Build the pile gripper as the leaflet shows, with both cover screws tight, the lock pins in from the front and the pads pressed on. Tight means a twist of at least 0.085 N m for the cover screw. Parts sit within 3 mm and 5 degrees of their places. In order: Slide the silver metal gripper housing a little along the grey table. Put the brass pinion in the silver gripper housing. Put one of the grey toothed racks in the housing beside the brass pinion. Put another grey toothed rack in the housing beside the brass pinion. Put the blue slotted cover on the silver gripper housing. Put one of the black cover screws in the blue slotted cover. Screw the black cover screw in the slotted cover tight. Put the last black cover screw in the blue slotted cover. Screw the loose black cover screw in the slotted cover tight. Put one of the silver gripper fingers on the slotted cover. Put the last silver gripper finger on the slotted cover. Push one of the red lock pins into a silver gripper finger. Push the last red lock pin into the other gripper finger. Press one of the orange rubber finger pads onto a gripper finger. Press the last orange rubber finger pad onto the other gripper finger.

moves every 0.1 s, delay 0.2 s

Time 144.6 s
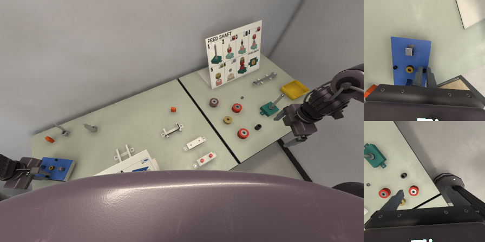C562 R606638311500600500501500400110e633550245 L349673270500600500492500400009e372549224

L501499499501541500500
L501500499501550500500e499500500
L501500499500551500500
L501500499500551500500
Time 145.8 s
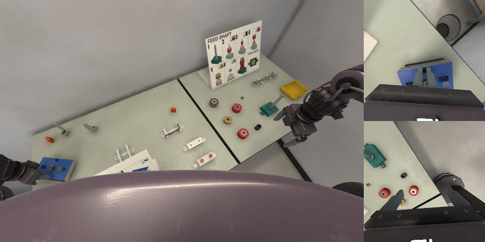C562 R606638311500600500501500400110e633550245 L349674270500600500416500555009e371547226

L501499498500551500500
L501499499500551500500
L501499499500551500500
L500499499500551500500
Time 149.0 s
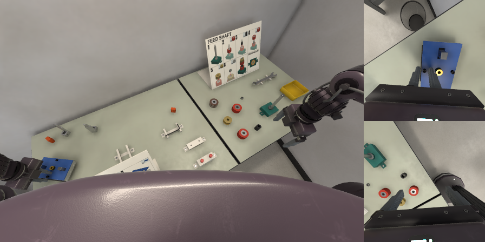C562 R606639311500600500501500400110e633550246 L349674270500600500492500600022e371547226

L501500500500449500500
L500499500500449500500
L500499499500449500500e500504497
L500500499500449500500
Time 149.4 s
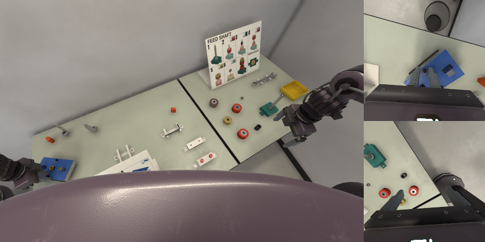C562 R606639311500600500501500400110e633550246 L349674270500600500424500565022e371547226

L501500500500449500500
L501500499500449500500
L501500499500449500500
L500500499500449500500
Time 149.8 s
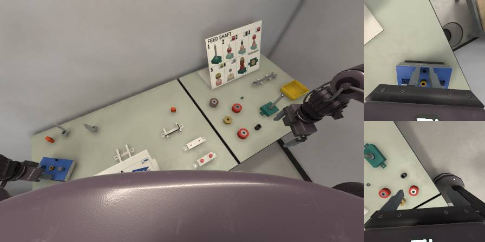C562 R606638311500600500501500400110e633550246 L349674270500600500400500493022e372548225

L500500499500449500500
L501499499500450500500e500504498
L501499498500450500500
L500499499500449500500
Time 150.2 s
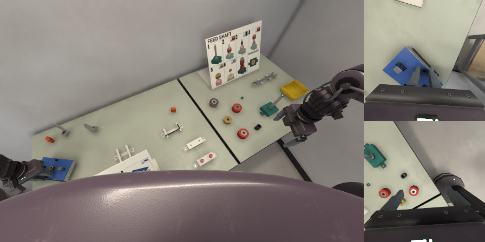C562 R606638311500600500501500400110e633550245 L349674269500600500433500426022e372548224

L500499499500452500478
L500499499500470500500
L500499499500489500500
hold
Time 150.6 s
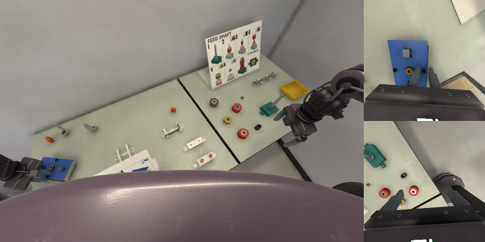C562 R606638311500600500501500400110e633550246 L349673269500600500491500400022e372549224

hold
hold
L501500498500504500500
L501500498500522500500
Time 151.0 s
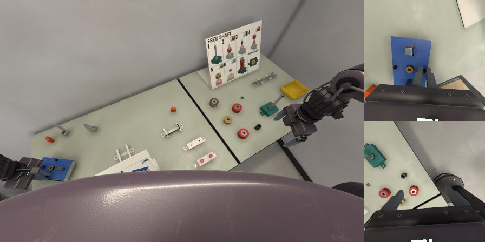C562 R606638311500600500501500400110e633550245 L349673269500600500493500400009e372549224

L501500498500541500500
L501500498500550500500e499501501
L501500498500551500500
L501500498500551500500
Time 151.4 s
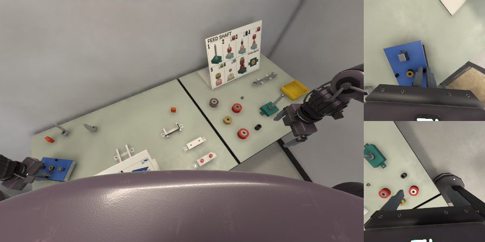C562 R606638311500600500501500400110e633550245 L349674269500600500444500417009e372548224

L501500498500551500500
L501500498499551500500
L501500498499551500500
L500499498500551500500
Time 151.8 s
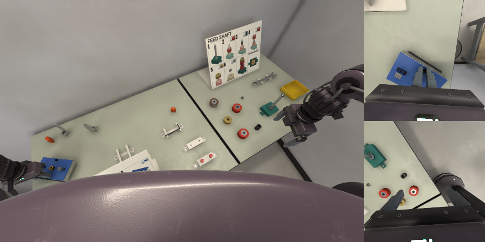C562 R606638311500600500501500400110e633550245 L349674270500600500402500480009e371548225

L500499498500551500500
L500499498500551500500e499501500
L500499498500551500500
L500499498500551501500
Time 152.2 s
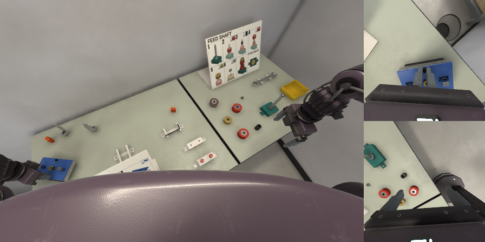C562 R606638311500600500501500400110e633550245 L349674269500600500416500554009e371547225

L500499498500551501500
L500499498500551500500
L500499498500551500500
L500499498500551500500
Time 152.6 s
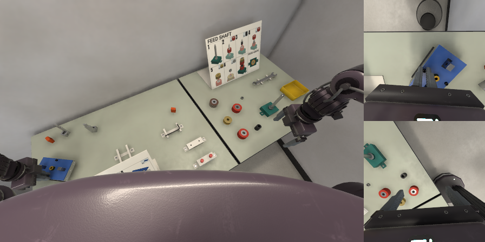C562 R606638311500600500501500400110e633550245 L349674269500600500478500598009e371547226

L500499498500550500500
L500498499500551500500
L500498499500551500500
L500498499500551500500e500500499
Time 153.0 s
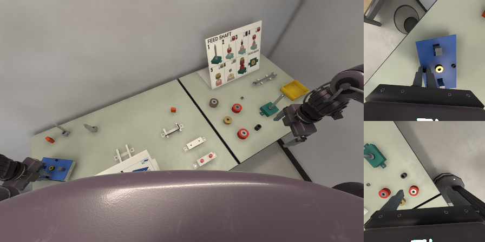C562 R606638311500600500501500400110e633550245 L349674269501600500553500585009e371546227

L500498498501551500500
L500498498501551500500
L500498498500547501500
L500498499500529501500
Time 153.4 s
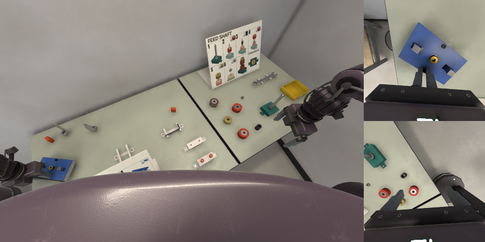C562 R606638311500600500501500400110e633550245 L349673269501600500597499524009e371545228

L500498499500510500500
hold
hold
L500498499500500500515
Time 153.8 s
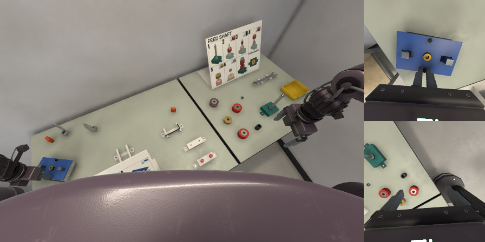C562 R606638311500600500501500400110e633550245 L349673269500600500600500498009e371545228

L500498499500501500513
hold
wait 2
L502498500500496500500
L502499500500478500500
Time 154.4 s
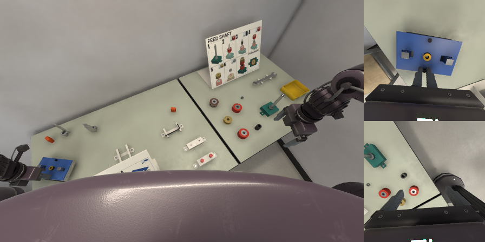C562 R606638311500600500501500400110e633550245 L348673269500600500600500497022e371544228

L501500499500459500500
L500500499500451500500
L501499500500449500500
L501499500500449500500e500503497
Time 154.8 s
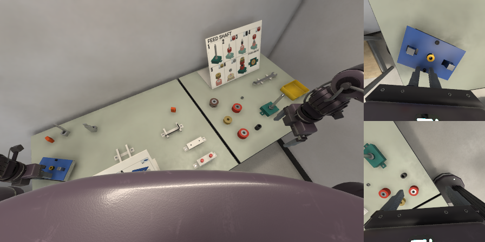C562 R606638311500600500501500400110e633550245 L349673269500600500592500538022e371545228

L500500499500449500500
L500500499500449500500
L501499499500449500500
L501499500500449500500
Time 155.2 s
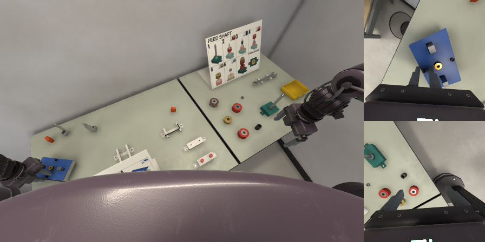C562 R606637311500600500501500400110e633550245 L348673270500600500539500592022e371545227

L500500499500449500500
L501500499500449500500
L501499499500449500500e499505497
L501499499500449500500
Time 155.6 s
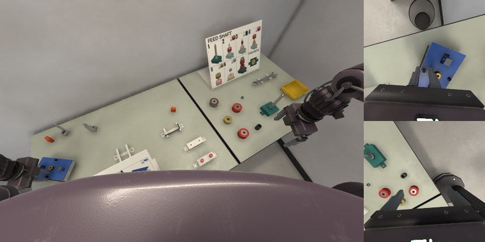C562 R606637311500600500501500400110e633550245 L349673269500600500464500593022e371545227

L501499500500449500500
L501500498499449500500
L500499499500449500500
L500499499500449500500
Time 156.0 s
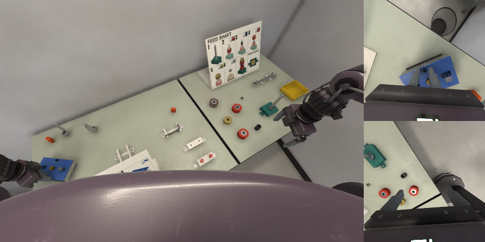C562 R606639311500600500501500400110e633550246 L349674270500600500409500541022e371548226

L500499499500449500500
L500500499500449500500
L501500499500449500500e500504497
L501499499500449500500
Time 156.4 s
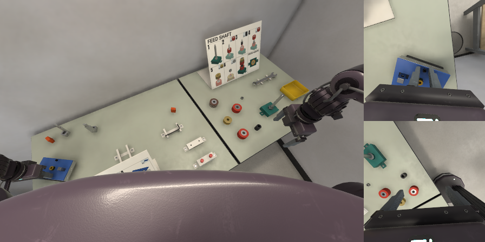C562 R606639311500600500501500400110e633550246 L349674269500600500406500465022e371548225

L501499498500449500500
L501499499500449500500
L501499500500453500478
L500499500500471500500
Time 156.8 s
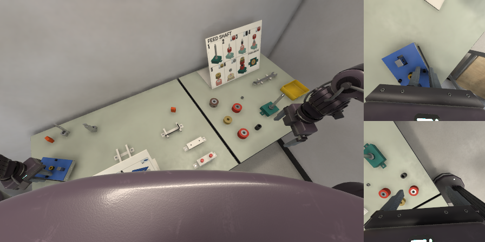C562 R606638311500600500501500400110e633550245 L349673269500600500458500409022e372548224

L500500499500489500500
hold
hold
hold
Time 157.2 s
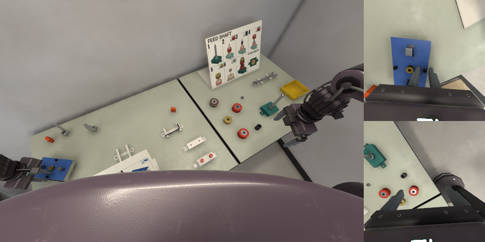C562 R606638311500600500501500400110e633550245 L349673270500600500493500400019e372549224

L500499499500504500500
L500499499500522500500
L500499499501541500500
L500498500501550500500e499500499
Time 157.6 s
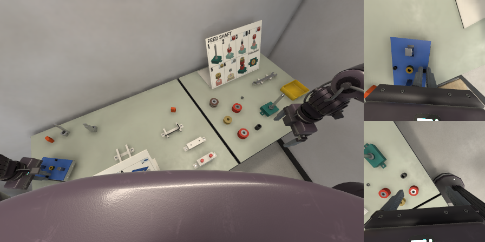C562 R606638311500600500501500400110e633550245 L349673269500600499486499401009e372548224

L500498500500551500500
L500499500500551500500
L500499500500551500500
L500499500501551501500
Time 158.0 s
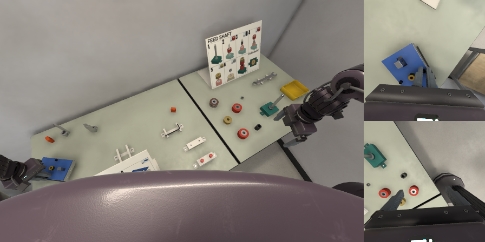C562 R606638311500600500501500400110e633550246 L349674269501600500423500437009e372548225

L500499500501551501500
L500499500500551500500
L501499500500551500500
L501499500500551500500
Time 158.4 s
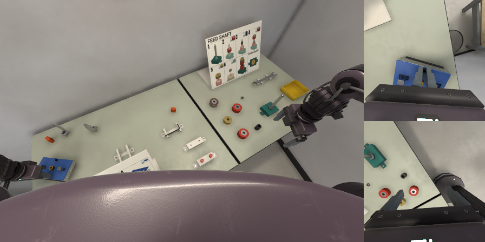C562 R606638311500600500501500400110e633550246 L349674269500600500400500509009e371547226

L501499500500551500500e499501498
L501499500501551500500
L501498499501551500500
L501498499500551500500
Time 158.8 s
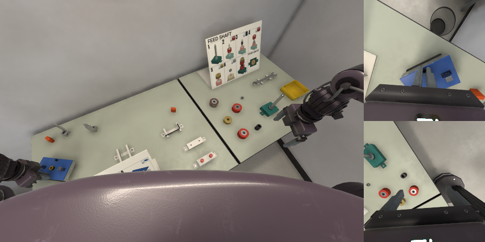C562 R606638311500600500501500400110e633550246 L349674269500600500435500576009e372547226

L501498499500551500500
L501498500500551500500
L501498500500551500500
L501498500501551500500
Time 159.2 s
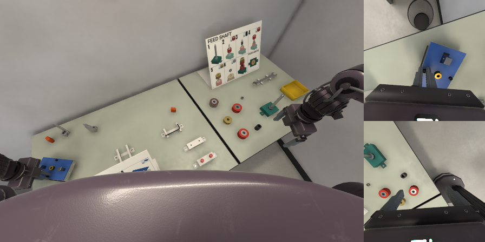C562 R606638311500600500501500400110e633550246 L349674269500600500507500600009e372546227

L501498500501551500500
L501498500500551500500
L501498499500551500500
L501498499500551500500
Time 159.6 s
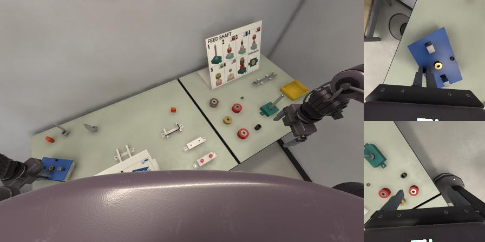C562 R606638311500600500501500400110e633550246 L349674270500600500575500566009e371545228

L501498499500548500500e500501499
L501498499500529500500
L501498499500510500500
hold
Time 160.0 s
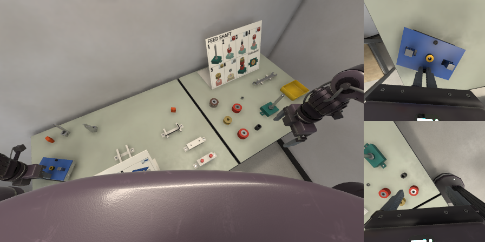C562 R606638311500600500501500400110e633550245 L349673270500600500600500501009e371545228

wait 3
L501497499
hold
hold
L501497499501500500514
hold
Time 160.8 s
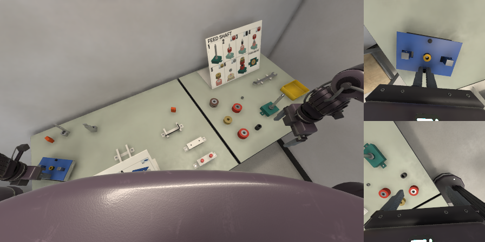C562 R606638311500600500501500400110e633550245 L349673270500600500600500498009e372545228

L501497498500501500500
hold
hold
L501498499500496500500
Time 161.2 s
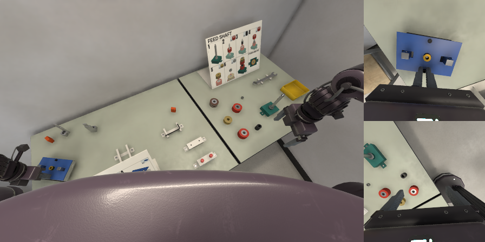C562 R606638311500600500501500400110e633550245 L349673269500600500600500497014e372544228

L501500500500477500500
L501500500500459500500
L501500499500451500500
L500500498500449500500
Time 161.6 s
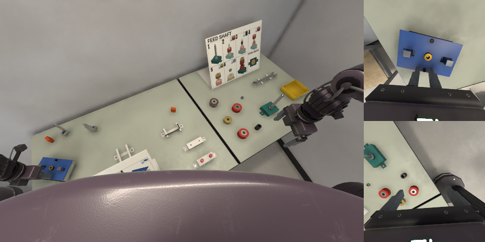C562 R606638311500600500501500400110e633550245 L349673270500600500598500520023e371545228

L500499499500449500500
L501499499500449500500
L501499499500449500500
L501499499500449500500e500503497
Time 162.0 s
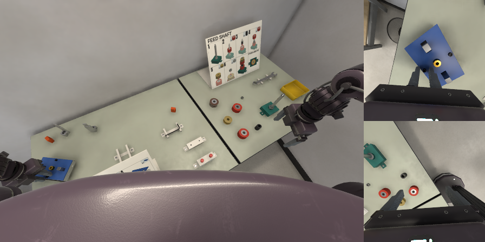C562 R606638311500600500501500400110e633550245 L349673270500600500556500583023e371545227

L501500499500449500500
L500500499500449500500
L500499499500449500500
L501499499500449500500
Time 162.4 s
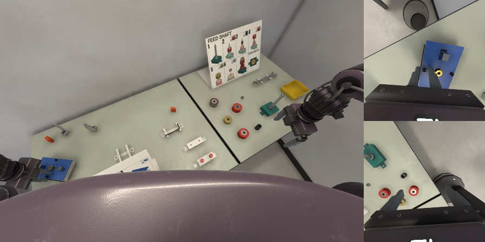C562 R606638311500600500501500400110e633550245 L349673269500600500482500598023e371546226

L501499499500449500500
L501499499500449500500e499505497
L501499499500449500500
L500499501500450500500
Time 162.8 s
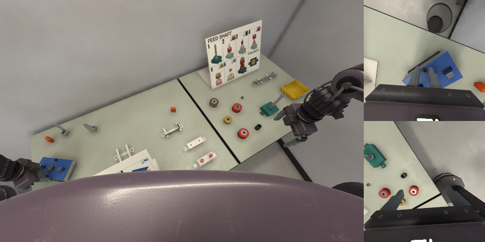C562 R606638311500600500501500400110e633550245 L349673269500600500418500557023e372547225

L500500498499449500500
L500499500500449500500
L500499499500449500500
L500499499500449500500
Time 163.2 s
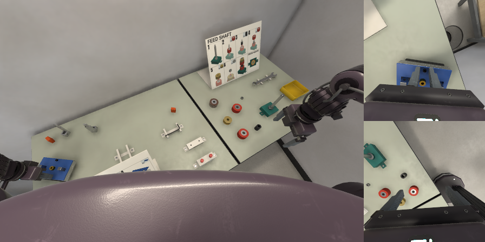C562 R606639311500600500501500400110e633550246 L349674270500600500401500484023e372548225

L500499499500449500500e500504497
L500499499501449500500
L501499499501449500500
L501500498500452500477
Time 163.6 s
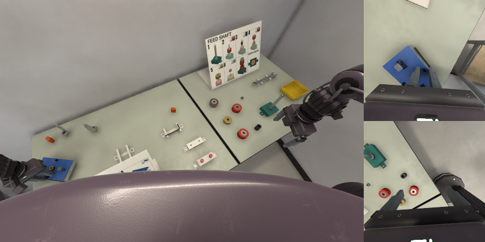C562 R606638311500600500501500400110e633550245 L349673270500600500441500420023e372549223

L500500499500470500500
L500499499500489500500
hold
hold
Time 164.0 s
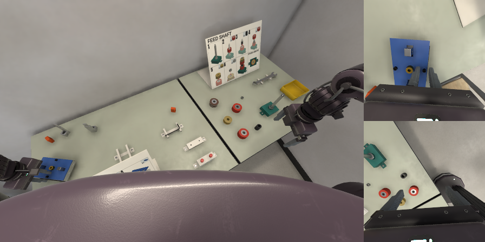C562 R606638311500600500501500400110e633550245 L349673269500600500493500400009e372549223

hold
L501499499500504500500
L500499499500522500500
L500499499500542500500
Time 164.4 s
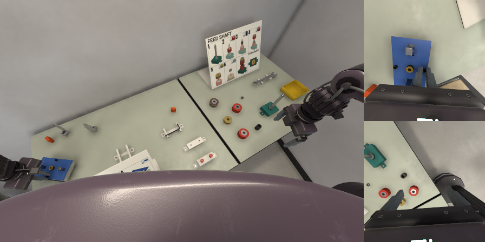C562 R606638311500600500501500400110e633550245 L349673269500600500491500400009e372549223

L500499499500550500500
L500500499500551500500
L500500499500551500500e499501502
L500500499500551500500
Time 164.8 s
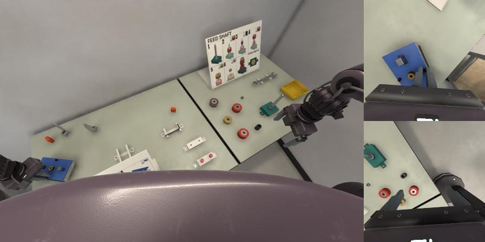C562 R606638311500600500501500400110e633550245 L349673269500600500429500430009e371548224

L500500499500551500500
L500500499500551501500
L500500499500551501500
L501500499500551500500
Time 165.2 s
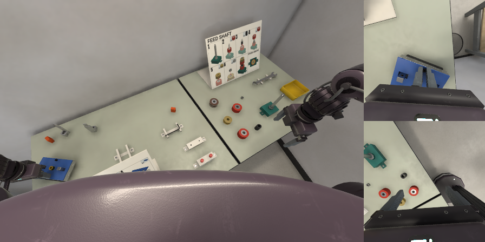C562 R606638311500600500501500400110e633550245 L349673269500600500400500499009e371547225

L501500499500551500500
L501499499500551500500
L501499499500551500500e499501499
L501499499500551500500
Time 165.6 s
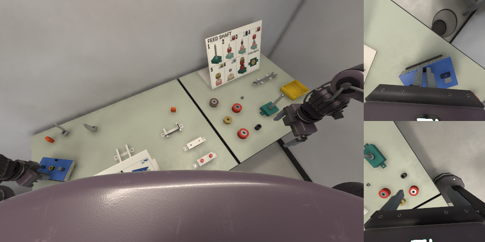C562 R606638311500600500501500400110e633550245 L349673269500600500428500569009e371546226

L501499499500551500500
L501499499500551500500
L501499499500551500500
L501499499500551500500
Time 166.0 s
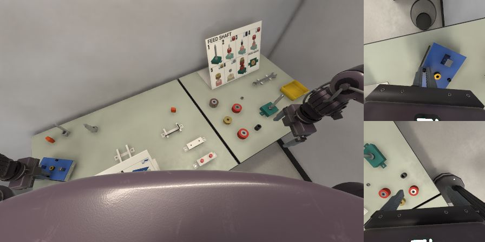C562 R606639311500600500501500400110e633550246 L349674270500600500498500600009e371547226

L501499499500551500500
L501499499500551500500
L501498499500551500500
L501498499500551500500
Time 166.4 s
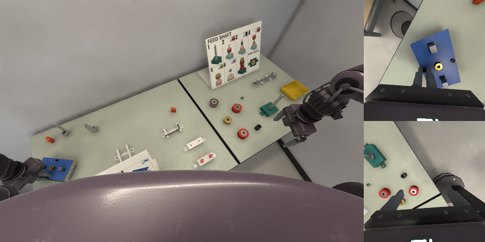C562 R606639311500600500501500400110e633550246 L349674269500600500568500573009e371546227

L501498499500550499500e500501500
L501498499500547499500
L501498499500530500500
hold
